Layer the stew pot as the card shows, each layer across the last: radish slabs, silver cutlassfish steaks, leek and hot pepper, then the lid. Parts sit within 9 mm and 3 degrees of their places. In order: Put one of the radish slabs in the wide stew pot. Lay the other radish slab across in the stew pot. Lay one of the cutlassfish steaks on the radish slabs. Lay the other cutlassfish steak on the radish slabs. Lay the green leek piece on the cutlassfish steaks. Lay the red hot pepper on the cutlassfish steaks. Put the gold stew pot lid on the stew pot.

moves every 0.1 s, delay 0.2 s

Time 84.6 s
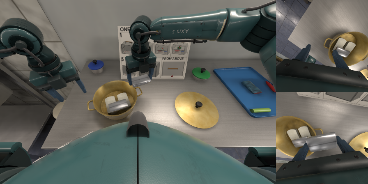C552 R494586336500600499594500535089e568522315 L431580311500600500585500553070e370527269 E500552

R460500495500499501500 L483497497500496501496
R464501495 L489498499500497500500
R469501495 L493499499500498500496
R474501496501500500500
R478502498 L499500500500500500496
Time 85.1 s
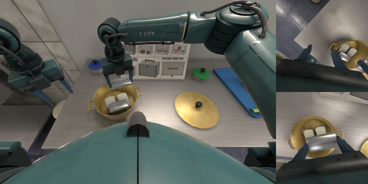C552 R474586333500600499593500536089e548524316 L424579309500600500581500559061e367530261 E500552

R484502499
R491501499 L500500500500500500496
R496500500
L501500500500500500496
L500500500
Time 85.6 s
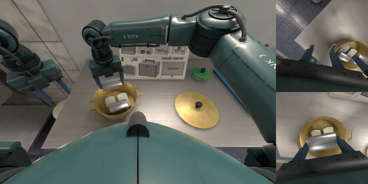C552 R468587332500600500593500536089e541525315 L424579310500600500581500558053e367530261 E500552

L500500500500500500496
hold
L500500500500500500496
hold
L500500500500500500496
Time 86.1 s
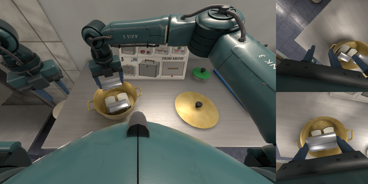C552 R468587333500600500593500536089e541525315 L424579310500600500581500559041e367530261 E500552

hold
L500500500500500500496
R500503500
R500507499
R500512499e499502500
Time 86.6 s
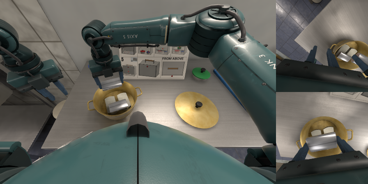C552 R468588333500600500593500536089e541525315 L424579310500600500581500559033e367530261 E500552

R501517500
R501521501
R501524501
R501525500
R501525500
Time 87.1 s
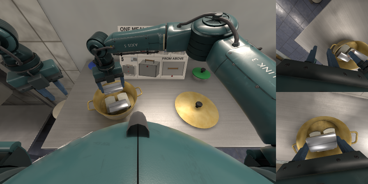C552 R468598333500600500593500536089e540530315 L424578310500600500581500559033e367530261 E500552

R500523500
R500519500
R500514499
R500508500
R500504500
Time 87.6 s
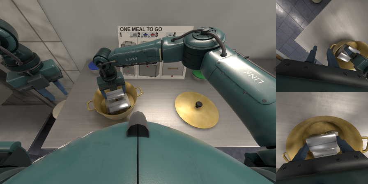C552 R469609332500600500593500536089e539536316 L424578310500600500581500559033e367530261 E500552

hold
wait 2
R499500500
R499501500499499500500
R499501500
R499501500500500500500
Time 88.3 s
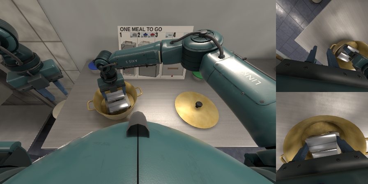C552 R468611332500600499593500536089e539537316 L424578310500600500581500559033e367530261 E500552

R499501500
R499502500
R500502501
hold
R501501500
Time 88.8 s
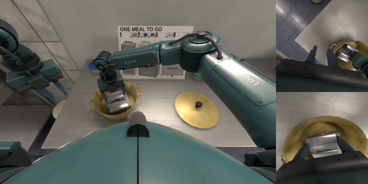C552 R468611332500600499593500536089e538538315 L424578310500600500581500559033e367530261 E500552

R500502500
hold
R499501500
R500502500
hold
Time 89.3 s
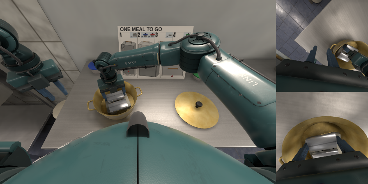C552 R468612333500600499593500536089e538538315 L424578310500600500581500559033e367530261 E500552

R500500500
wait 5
R500500500500500500514
R501500500500500500513
hold
hold
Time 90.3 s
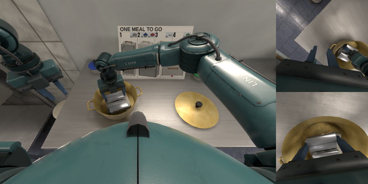C552 R468612333500600499593500536102e538538315 L424578310500600500581500559033e367530261 E500552

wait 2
R499498500
R499496500
R500493500
R500490500
R500485500
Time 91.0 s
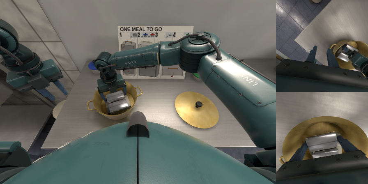C552 R468611333500600499593500536102e539537315 L424578310500600500581500559033e367530261 E500552

R499481500
R499478500
R500475500500500500496
R502471500
R505468501500500500496
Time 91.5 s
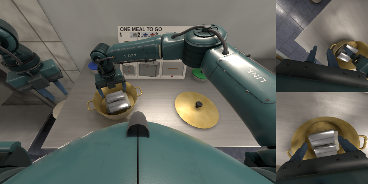C552 R468600333500600499593500536099e540531315 L424578310500600500581500559033e367530261 E500552

R512468503500500500496
R520471504500500500496
R528476506500500500496
R535482506499501499496
R541488506499502499496
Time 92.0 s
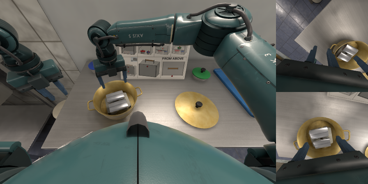C552 R476583335499600500593501536090e549522316 L424578310500600500581500559033e367530261 E500552

R544492507500502500496
R546493508500503500496 L503500501500499500500
R547492507500504500496e541493492 L507500501500498500500
R547491507500504500496 L512501501500497500500
R548491508500505499496 L518501502500495500500
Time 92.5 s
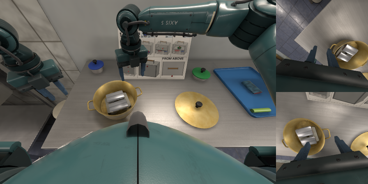C552 R498579338500600500595501532079e572519313 L425578310500600500580500559033e367529262 E500552

R548491509499506499496 L524501503500493500500
R548491509499506500496 L528501504500491500500
R547490509500506500496 L533500505500490500500
R547490509500507499496e530496482 L538500505500489500500e521485535
R547491508500507499496 L543501505500488500500
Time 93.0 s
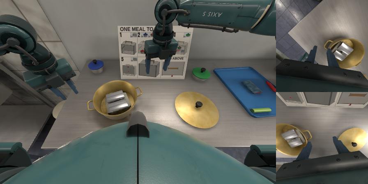C552 R525573342499600499597501522070e593518305 L437579311500600500572500569033e373525275 E500552

R547492507500507500496 L546501505500486500500
R545494507500508500496 L549502505500485499500
R541494507500508499496 L551502506500485499500e541488537
R538493507500507499496 L552502507500485499500
R537493507500507500496 L552502507501485500500
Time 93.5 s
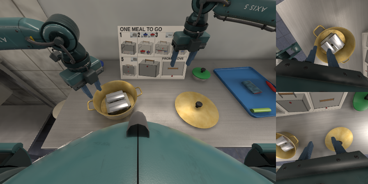C552 R552569347500600500600500507060e607519295 L465580315499600500550501587033e392518297 E500552

R535494506500507500496 L552502506501485500500
R533494506500506499496 L551501505500485499500
R529495505500505499496 L549501505500485499500e546494516
R525496505500505500496e507498491 L546501505500486499500
R523497504500505500496 L543500505501487500500
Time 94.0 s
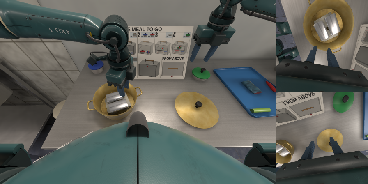C552 R571565350500600500600500495050e613520289 L494581318499600499523501597033e420514311 E500552

R519496503500504500496 L539501505501488500500
R515497503500503500496 L534502504500490499500
R512497503500503500496 L530501503500491499500
R508498502500502499496 L524500503500492500500
R505499501500501499496 L518500503500494500500
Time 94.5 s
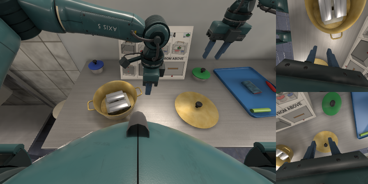C552 R581564352499600499599501487040e616520286 L514581320499600500501501600033e440514314 E500552

R502500501500501500496 L512500502501496499500
R500500501500500500496 L507500502501498499500
R499500500500500500496 L503499501
R500500500500500500497
R500500500 L500500500
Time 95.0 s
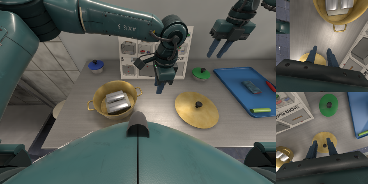C552 R582563352500600499599500486030e616520286 L520581321500600500494500600033e446515314 E500552

hold
hold
B500498500
B500496500
B500493500
B500490500
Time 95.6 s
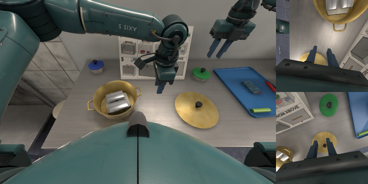C552 R582563352500600499599500486029e616520286 L521581321500600500495500600033e447515314 E500552

B500487500
B500484500
B500481501
B500478501
B500476500
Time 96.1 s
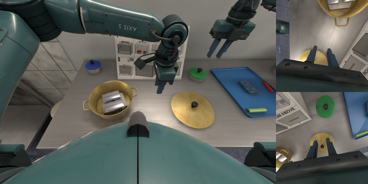C552 R582563352500600499599500486029e616520286 L521581321500600500495500600033e446515314 E500552

B501474500
B501472501
B500470501
B500468500
B500467500
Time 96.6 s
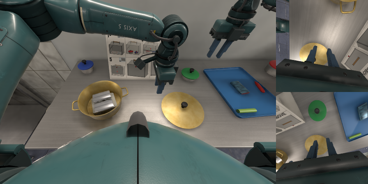C552 R582563352500600499599500486029e617520286 L521581321500600500495500600033e448515314 E500552

B500465501
B500464501
B500463501
B500462501
B501461501
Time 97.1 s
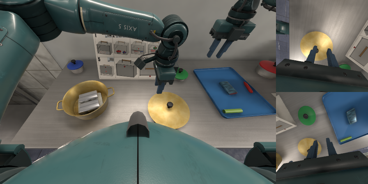C552 R582563352500600499599500486029e618520286 L520581321500600500495500600033e448515314 E500552

B501461500
B500461500
B500462501
B500462501
B500463501
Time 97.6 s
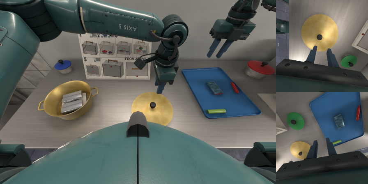C552 R582563352500600499599500486029e618520286 L520581321500600500495500600033e448515314 E500552

B500463500
B501464500
B501466501
B500468501
B500469501
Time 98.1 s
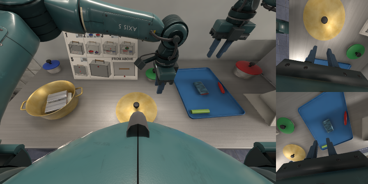C552 R582563352500600500599500486029e617520286 L520581321500600500495500600033e448515314 E500552

B500471500
B500473500
B500475500
B500477501
B500480501
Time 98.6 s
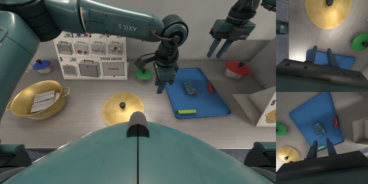C552 R582563352500600499599500486029e616520286 L520581321500600500495500600033e446515314 E500552

B500483500
B500486500
B500489500
B500491500
B500494500
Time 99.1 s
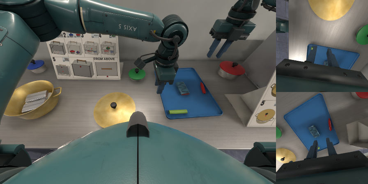C552 R582563352500600499599500486029e616520286 L520581321500600500495500600033e446515314 E500552

hold
hold
hold
hold
hold
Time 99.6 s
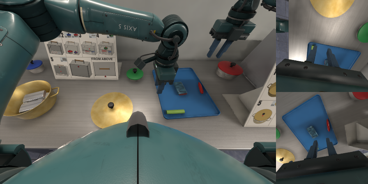C552 R582563352500600499599500486029e616520286 L521581321500600500495500600033e446515314 E500552

L503501499500500500497
L507503497
L512507496
L515510495
L520513492
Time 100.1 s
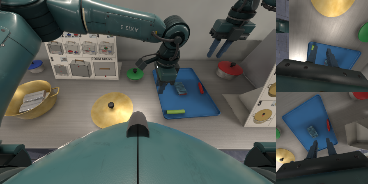C552 R582563352500600499599500486029e616520286 L523583320500600500495500600030e449516314 E500552

L525514491
L529516491
L530518490
L529521490
L527522491
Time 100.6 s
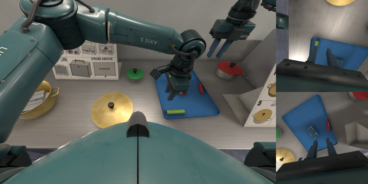C552 R582563352500600499599500486029e616520286 L537591315500600500495500600030e463521313 E500552

L521525493
L514527495
L507525498
L502521499
L500515500
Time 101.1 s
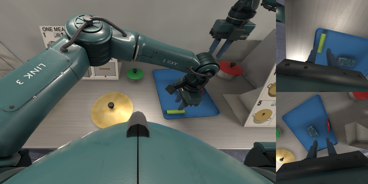C552 R582563352500600499599500486029e616520286 L547605312500600500495500600030e475530310 E500552

L500509500
L500505500
hold
hold
hold
